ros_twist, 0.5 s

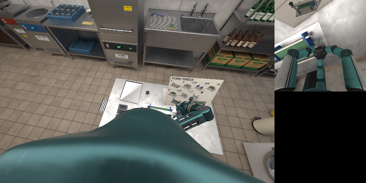R 349 -287 143, 0 0 -100, -82 -57 0, 33, tips 0 -24 152, 21 12 152, -22 13 152. Base. Camera 95 11 865, 47 8 -88, 17 -99 0

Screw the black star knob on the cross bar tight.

twist: {linear: {x: 0.001, y: 0.000, z: -0.001}, angular: {x: 0.00, y: 0.02, z: -1.50}}
gripper: {position: 0.019}
thumb: {thumb_x: 0.000, thumb_y: 0.000, thumb_z: 0.000}
index: {index_x: 0.000, index_y: 0.000, index_z: 0.000}
middle: {middle_x: 0.000, middle_y: 0.000, middle_z: 0.000}
cmd_vel: {linear: {x: 0.000, y: 0.000}, angular: {z: 0.000}}
